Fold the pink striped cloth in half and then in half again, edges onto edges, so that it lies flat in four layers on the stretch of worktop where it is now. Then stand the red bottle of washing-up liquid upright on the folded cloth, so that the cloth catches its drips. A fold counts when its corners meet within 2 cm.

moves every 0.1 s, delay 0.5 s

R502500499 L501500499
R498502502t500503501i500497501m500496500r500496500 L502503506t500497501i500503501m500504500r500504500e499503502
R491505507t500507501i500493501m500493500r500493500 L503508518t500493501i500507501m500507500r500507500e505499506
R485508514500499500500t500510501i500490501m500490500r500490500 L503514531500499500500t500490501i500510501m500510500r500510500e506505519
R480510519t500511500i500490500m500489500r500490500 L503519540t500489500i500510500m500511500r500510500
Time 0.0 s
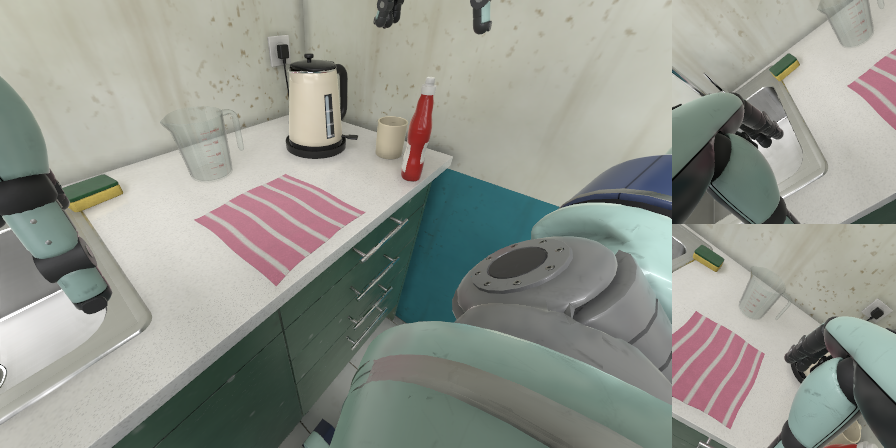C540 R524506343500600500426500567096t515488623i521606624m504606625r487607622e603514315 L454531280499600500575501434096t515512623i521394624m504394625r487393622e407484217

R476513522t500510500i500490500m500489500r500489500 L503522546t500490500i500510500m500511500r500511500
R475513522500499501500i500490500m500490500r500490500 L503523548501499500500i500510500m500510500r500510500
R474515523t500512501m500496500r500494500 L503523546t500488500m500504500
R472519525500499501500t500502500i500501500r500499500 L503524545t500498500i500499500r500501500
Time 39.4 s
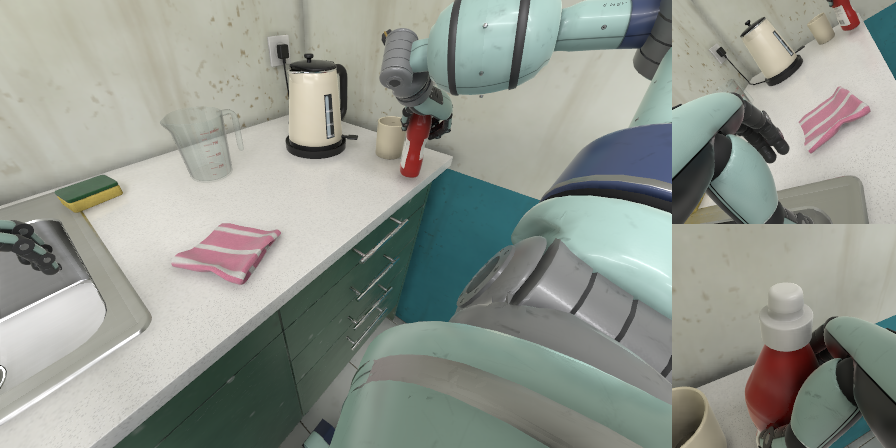C540 R546557403495581559600500508043t515517624i521576626m504576625r487571621e591505324 L416561288509597524466526410061t515491624i521415625m504415625r488415622e375532178

R473496484500482500500e493501508
R473496484500482500500e492501509
R473496484500482500500e492502509
R473496484500482501500e492502509
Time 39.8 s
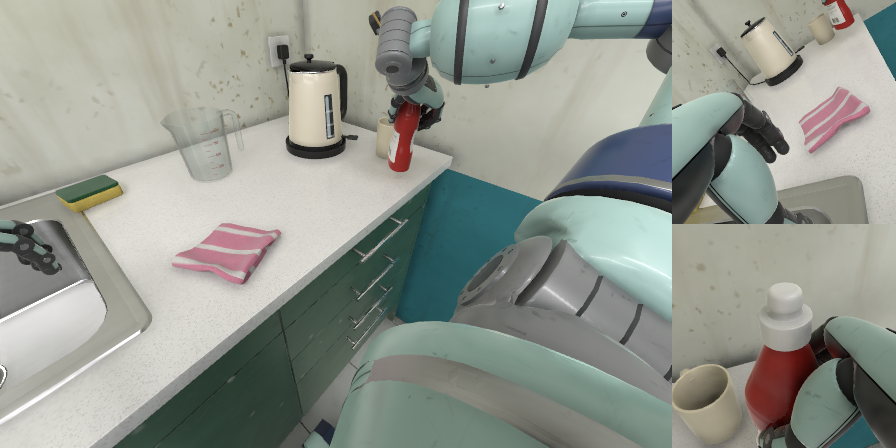C540 R535551398484581557596500527043t515517624i521576626m504575625r487571621e592503322 L416561288509597525466526410061t515491624i521415625m504415625r488415622e375532179

R474496484500483501500
R474496483500482500500
R475496483500482500500
R476496483500482500500
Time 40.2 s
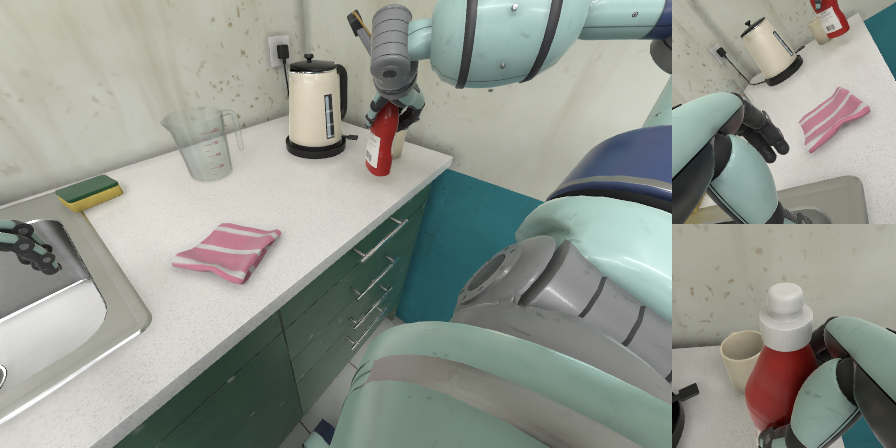C540 R521551391470581550585499552043t515517624i521576626m504575625r487571621e592504321 L416561288509597525466526410061t515491624i521415625m504415625r488415622e375532179

R477497482500483500500
R477497481500483500500
R477497481499482501500e490500510
R478497481500482501500e490499509
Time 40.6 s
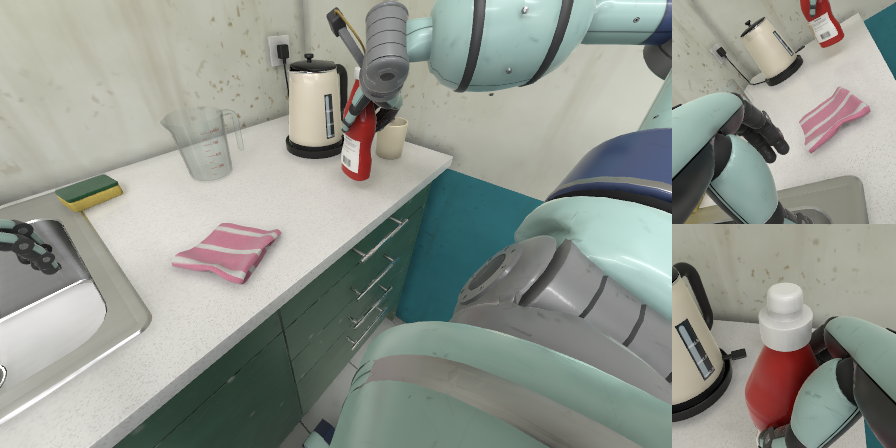C540 R508550385458581541569499573043t515517624i521576626m504575625r487571621e593505322 L416561288509597525466526410061t515491624i521415625m504415625r488415622e375532178

R479497480500482500500
R480497480500482500500
R480497479500482501500
R480498479500483500500t502536489r501497500
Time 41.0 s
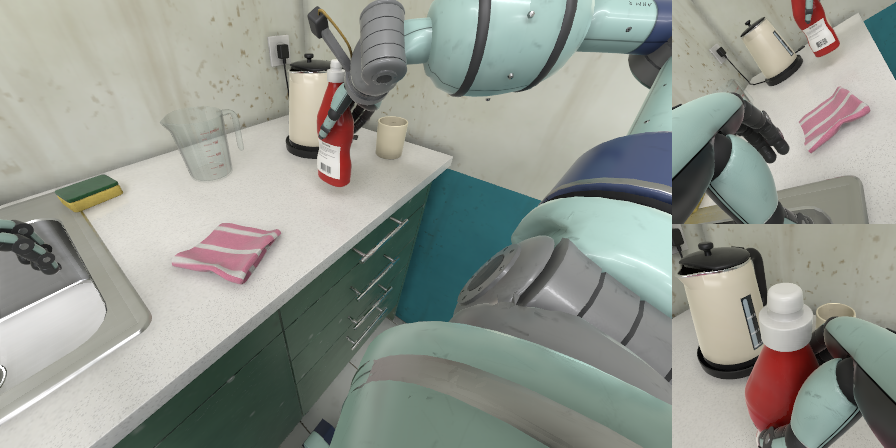C540 R496549377449581528547499588043t515517624i521576626m504575625r487571621e592508324 L416561288509597525466526410061t515491624i521415625m504415625r488415622e375532178

R481498478500482500500
R481498478499482500500
R482497478499483501500
R482497477500483501500
